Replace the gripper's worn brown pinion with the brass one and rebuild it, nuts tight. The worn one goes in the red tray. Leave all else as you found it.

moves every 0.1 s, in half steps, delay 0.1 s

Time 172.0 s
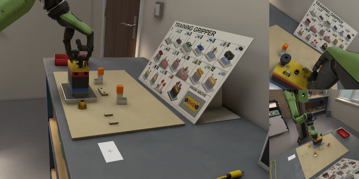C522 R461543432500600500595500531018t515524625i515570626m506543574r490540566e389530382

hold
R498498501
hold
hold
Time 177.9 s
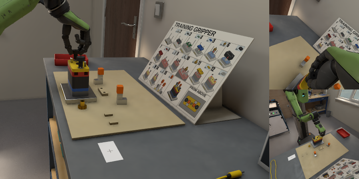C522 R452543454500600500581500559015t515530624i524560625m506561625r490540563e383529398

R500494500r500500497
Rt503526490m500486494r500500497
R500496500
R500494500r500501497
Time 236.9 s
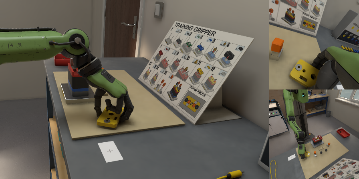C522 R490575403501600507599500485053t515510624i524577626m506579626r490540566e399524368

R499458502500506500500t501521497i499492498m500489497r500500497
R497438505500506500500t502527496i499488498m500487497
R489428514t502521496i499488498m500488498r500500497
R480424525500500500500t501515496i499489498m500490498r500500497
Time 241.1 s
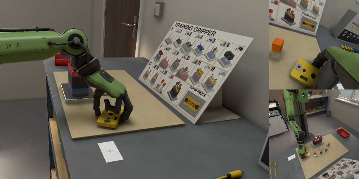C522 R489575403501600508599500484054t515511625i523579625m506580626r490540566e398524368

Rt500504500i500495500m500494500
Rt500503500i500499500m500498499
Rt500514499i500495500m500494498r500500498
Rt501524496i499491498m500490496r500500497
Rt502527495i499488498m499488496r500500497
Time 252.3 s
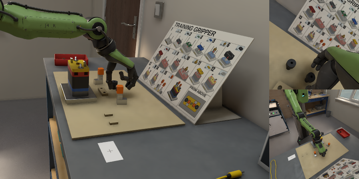C522 R492571448500600500593500537053t515513624i524581626m506581626r490540566e408510401

Rt500504500
R500500500t500505500m500498500r500501500
R500500500t501516498i499493499m500494498r500500497
Rt500503500i500498500m500497500r500500499
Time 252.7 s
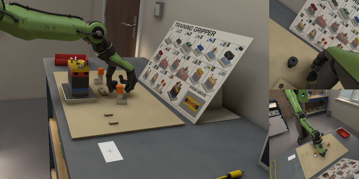C522 R492572448500600500593500537041t515520624i524575625m506576625r490541566e409510401

Rt499500500i500497500m500497500r500500501
Rt499500501i500496500m500497501
Ri500495500m500496500r500500501
Rt500504500i500495500m500496500
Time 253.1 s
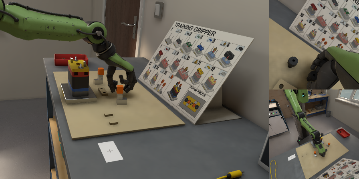C522 R492572448500600500593500537030t515525624i523569625m506571625r490541566e409510401

Rt500505500i500496500m500495500
Ri500495500m500496500
Rt500504500i500495500m500495500
Rt500499500i500498500m500495500
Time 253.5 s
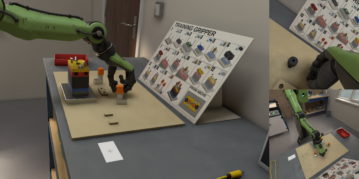C522 R493572448500600500593500537021t515529625i524564626m506565625r490540566e409510401

Ri500501500m500495500
Rt501506498i500497499m500499499
R500498500t502518495i499492498m500496498r500500497
R500486500t502519495i499491498m500495498
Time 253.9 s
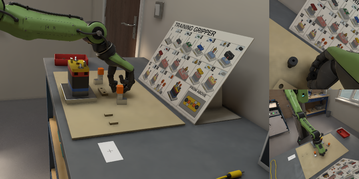C522 R493572448500600500593500537018t515530624i524563625m506562625r490540566e409510401

R498468499500502500500t502519494i498489497m500493497r500500497
R493440496i498488496m500491496r500500497
R481420491500504500500r500500497
R461414482t502519493i498487496r500500497
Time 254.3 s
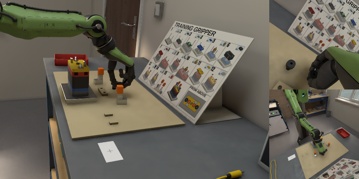C522 R492563447500600500593500536016t515532624i524563626m506562625r490540562e406514398

R441418472500504500500t502522492m499490496r500500497
R431420466500504500500t502525490i497485495m499489495
R427424466500504500500t503526490m500488495r500501497
R420442464499504502500i497485494
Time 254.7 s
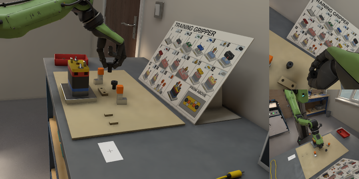C522 R479545441501600501594499533013t514534623i524562626m505562624r490541558e399522390

R415462461t503523491m500489495
R427488466499502502500r500501499
R446504474
R471510488
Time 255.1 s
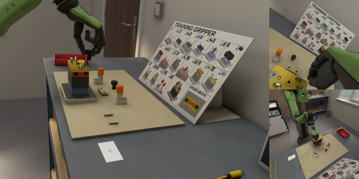C522 R463539433501600500595499531011t515535623i524561625m506561624r490542556e391529383

R491504498t503520492i497488496m500491496r500501500
R499502502t503515494i497490496m500493497
hold
Ri498489496m500494497
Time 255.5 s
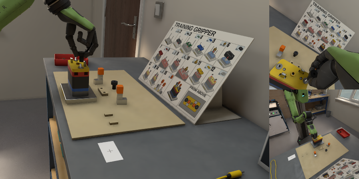C522 R461540432500600500595500531013t515533624i524562625m505561624r490543556e390529383

Rt501517494
R498500501
R496502499
R494502500
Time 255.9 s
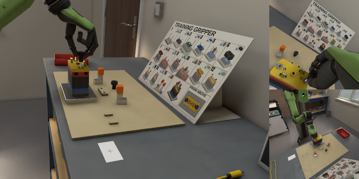C522 R461540432500600500595500532014t515533624i525562625m505562624r490543556e390529383

hold
hold
hold
R502504501
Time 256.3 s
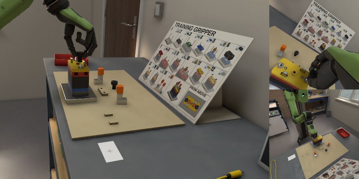C522 R460540432500600500595500532014t515533624i525562625m505562624r490543556e389529383

R502506501
R501506502
R499504502500498500500
R501502502
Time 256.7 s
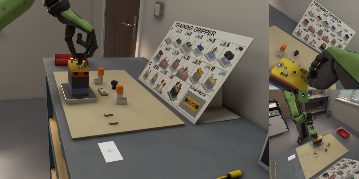C522 R460541432500600500595500532014t515533624i525562625m505562624r490543556e389530383

R502502499500502500500
R503502495
R499502496
R496500499
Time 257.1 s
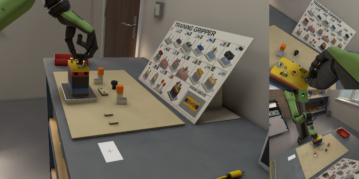C522 R461542432500600500595500531014t515533624i525562625m505562624r490543556e389530382

hold
R498504501500498500500t501516495i496487496
R499508502t502518494i496486495m501492497
R500508500t502516495i497487496m501493498
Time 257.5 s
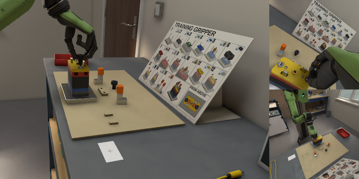C522 R460543432500600500595500532014t515533624i524563625m505562624r490543556e388530382

R500508500500500500500
hold
hold
Rt502520493i496486495m500492497
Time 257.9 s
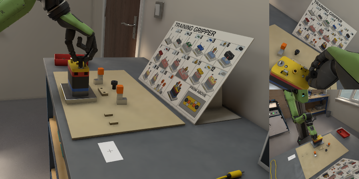C522 R461544432500600500595500532014t515533624i524562625m505562625r490543556e388530382

Rt502523492i496485494m500491496
Rt502518494i497488496m500492497
Rt501506498i500496499m501497499
Rt500499500i501501500m501501500
Rt500498500i500502500m500502500
Rt500497500i500503500m500503500
Rt500496500i500504500m500504500
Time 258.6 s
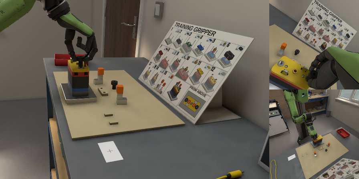C522 R460544432500600500595500532019t515530624i525565626m505564625r490543556e388530382

Rt500489500i500512500m501512500r500498504
Rt500490500i499510500m501513500r500497506
Ri499506500m501508500r500497507
R500500500i499501500m500501500r500499506
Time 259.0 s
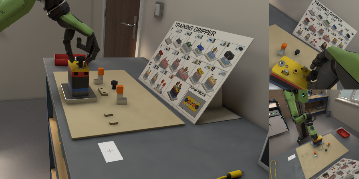C522 R460544432500600500595500532041t515520624i525575626m506576625r490540561e388530382

hold
hold
R500496500
R506478507
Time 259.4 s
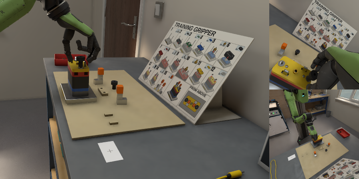C522 R460544432500600500595500532042t515519624i524576626m506576625r490540565e388530382

R517462520500496500500
R539472547500490500500
R561492571500486500500
R570516581500484500500r500500501
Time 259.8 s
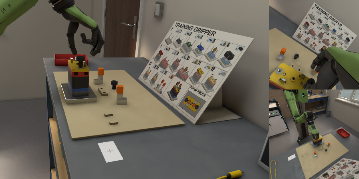C522 R466538439500600500593500536042t515519624i524575626m506576625r490540565e395524391

R569532582500484500500
R565548577501486498500
R558558568501488498500
R548570556501490498500
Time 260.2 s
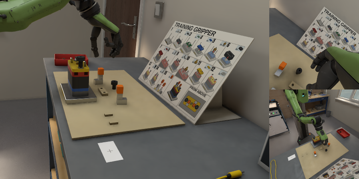C522 R481546456499600500589501546042t515519624i524575626m506576625r490540566e403514403

R538576543501492498500
R520574525
R507562508
R500538500
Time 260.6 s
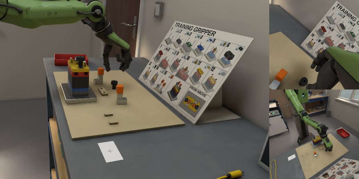C522 R487561464500600500586501550042t515519624i524575626m506576625r490540566e407507408

hold
R500502500
hold
hold
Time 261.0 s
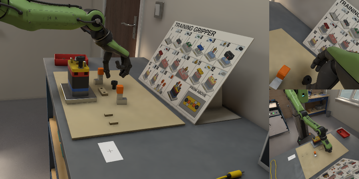C522 R487565464500600500586500550042t515519624i524575626m506576625r490540566e407507408

R498518501
R498534499
R498538499
R500530500500498500500
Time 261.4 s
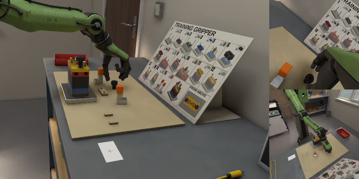C522 R487569463500600500586500550042t515519624i524575626m506576625r490540566e408506409

R500516500
R500504500500500500500
hold
R500500500
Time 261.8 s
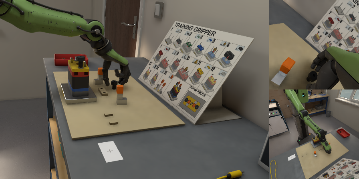C522 R487572463500600500586500551042t515519624i524575626m506576625r490540566e409504410

hold
Rt500504500i500495499m500496500
Ri500494499
Rt500504500i500495500m500496500
Rt500503500i500496500m500496500
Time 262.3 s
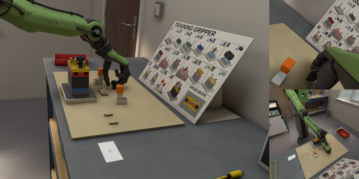C522 R487572463500600500586500551033t515522624i524570625m506572625r490540566e409504410

Rt500503500i500496500m500496500
Rt500503500i500496500m500496500
Rt500503500i500496500m500496500
Rt500503500i500496500m500496500
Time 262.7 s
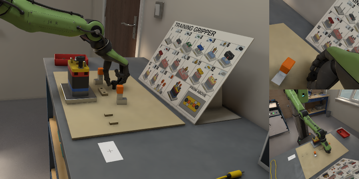C522 R487572463500600500586500551025t515526624i524565625m506567625r490540566e409504410

Rt500504500i500496500m500496500
Rt500504500i500496500m500496500
Rt500501500i500496500m500496500
Ri499500500m501500500
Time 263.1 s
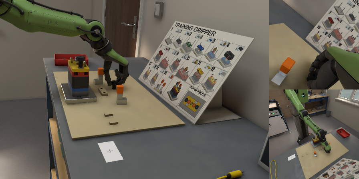C522 R487572463500600500586500551019t515528624i524562626m506563625r490540566e409504410

Rt501511497i499496498m500496498r500500498
Rt502523493i498491497m500492496r500500497
Rt503528489i498487495m499488494r500500497
Rt503526490m499487494r500500497
